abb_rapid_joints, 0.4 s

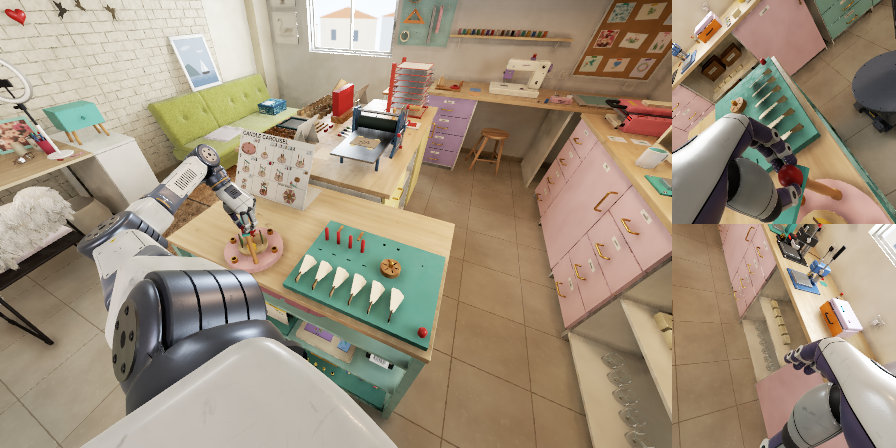R joints 102 40 -82 118 -112 102 -90, 513 -137 423, 0 0 -100, 96 -29 0, 96, tips 15 -12 123, 21 106 124, 4 106 125, -13 107 122, -28 104 102. L joints -39 65 54 62 103 -105 -108, 234 683 200, 0 0 -100, -39 92 0, 17, tips 15 -30 124, 24 -62 125, 6 -63 125, -10 -42 56, -22 -42 51. Torso joints 821. Head 51 42. Camera 102 64 719, 47 58 -67, 77 -63 0
T_ROB_R: MoveAbsJ [101.9,39.8,-81.9,118.2,-112.1,101.8,-89.7], vmax, fine, tool0;
T_ROB_R: g_MoveTo 96.0;
T_ROB_R: Set_thumb [15.0,-11.9,123.1];
T_ROB_R: Set_index [21.1,105.6,124.2];
T_ROB_R: Set_middle [4.0,106.2,125.3];
T_ROB_R: Set_ring [-12.5,106.7,121.6];
T_ROB_R: Set_little [-28.1,104.4,102.2];
T_ROB_L: MoveAbsJ [-38.6,65.4,53.5,61.8,102.7,-104.9,-108.0], vmax, fine, tool0;
T_ROB_L: g_MoveTo 16.8;
T_ROB_L: Set_thumb [14.9,-30.4,124.0];
T_ROB_L: Set_index [24.1,-61.6,125.3];
T_ROB_L: Set_middle [6.4,-62.7,125.2];
T_ROB_L: Set_ring [-9.9,-42.4,56.0];
T_ROB_L: Set_little [-21.9,-41.6,50.8];
Set_torso [820.9];
Set_head [50.8,42.0];

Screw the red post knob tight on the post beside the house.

T_ROB_R: MoveAbsJ [101.9,39.8,-81.9,118.3,-112.1,101.9,-89.6], vmax, fine, tool0;
T_ROB_L: MoveAbsJ [-39.3,62.7,57.1,64.5,101.5,-102.3,-100.9], vmax, fine, tool0;
T_ROB_L: g_MoveTo 19.5;
T_ROB_L: Set_thumb [15.5,-28.2,123.9];
T_ROB_L: Set_index [23.8,-63.9,125.1];
T_ROB_L: Set_middle [6.5,-64.8,125.3];
T_ROB_L: Set_ring [-10.6,-42.2,56.3];
T_ROB_L: Set_little [-21.4,-41.3,51.2];
